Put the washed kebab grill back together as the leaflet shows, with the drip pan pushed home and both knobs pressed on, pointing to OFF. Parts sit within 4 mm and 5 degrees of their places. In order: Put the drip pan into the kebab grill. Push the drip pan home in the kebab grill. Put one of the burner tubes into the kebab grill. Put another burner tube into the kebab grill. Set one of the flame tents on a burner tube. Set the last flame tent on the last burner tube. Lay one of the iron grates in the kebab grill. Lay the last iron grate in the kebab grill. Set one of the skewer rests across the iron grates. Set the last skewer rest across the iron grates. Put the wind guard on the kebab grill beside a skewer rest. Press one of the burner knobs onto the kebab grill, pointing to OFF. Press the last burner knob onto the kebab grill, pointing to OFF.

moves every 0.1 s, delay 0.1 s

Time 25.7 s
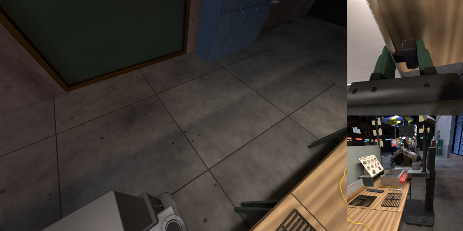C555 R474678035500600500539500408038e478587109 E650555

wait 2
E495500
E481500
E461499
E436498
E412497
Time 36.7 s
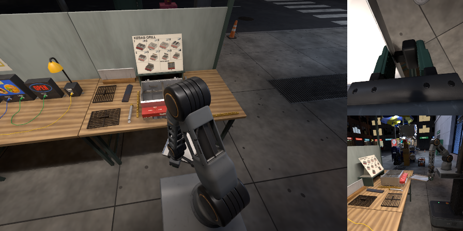C550 R507696315501600498471499404038e511562310 E492550

R489499502501485500500
R492498504501485500500
R493498506501485500500
R494497507502486501500
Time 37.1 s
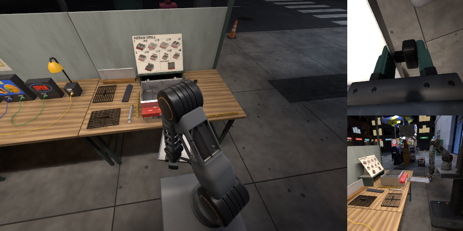C550 R504699314501600498494498400038e507564310 E492550

R494496507503489501500
R495495507504492501500
R496495506504495501500
hold
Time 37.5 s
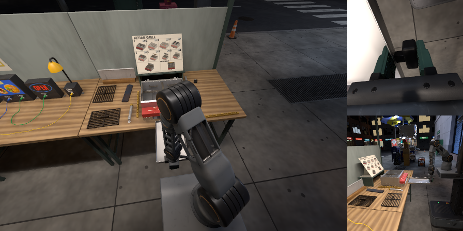C550 R503700315500600498512498401038e507565310 E492550

R497495505504499500500
hold
R498496503
hold
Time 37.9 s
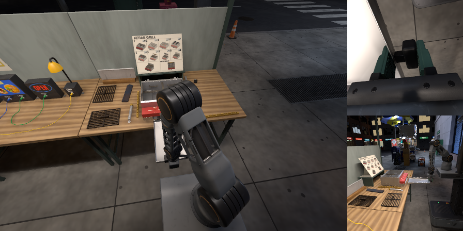C550 R502699316499600500515500401038e507565310 E492550

hold
hold
hold
hold
R500500501
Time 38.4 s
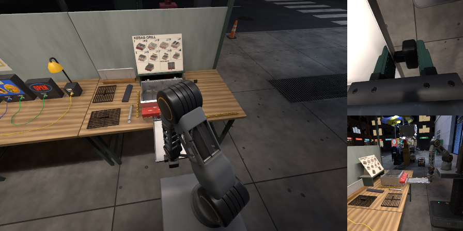C550 R502699316500600500515500401038e507564310 E492550

R500500503
R499499505
R499499506
R499500506502500501500
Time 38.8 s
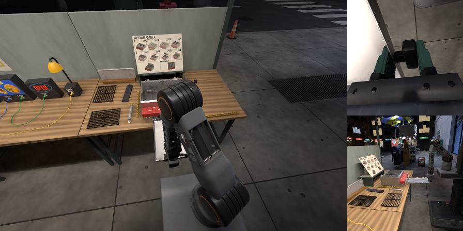C550 R502699318500600500515500401038e507564310 E492550

R500500506
R500499506
R500499506503500500500
R499500506
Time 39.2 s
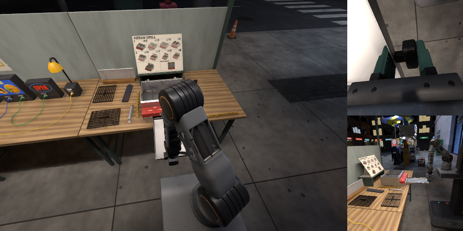C550 R502699320499600500515500401038e508564311 E492550

R499500506
R500499506
R500499505
R499499505
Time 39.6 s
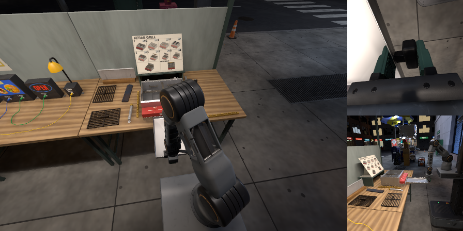C550 R501699322499600501515501401038e509565312 E492550

R499499506
R499499506
R500500506
R500500506
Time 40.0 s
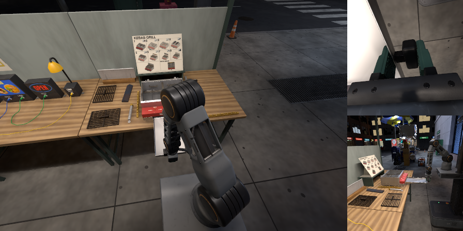C550 R501699325499600501514501401038e509565312 E492550

R499498507
R498497508
R498497508
R499497508
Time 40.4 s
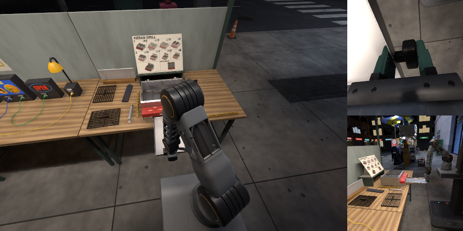C550 R501699327500600501514501401038e509566313 E492550

R499497508
R499497508
R499498508502498500500
R499498508
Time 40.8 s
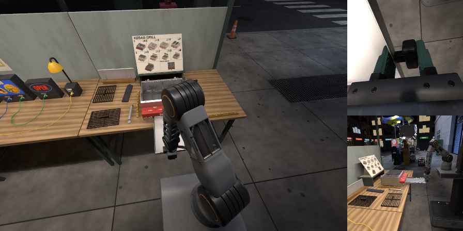C550 R500699329500600501514501401038e510566313 E492550

R499498508
R499498508
R499499507
R499499507
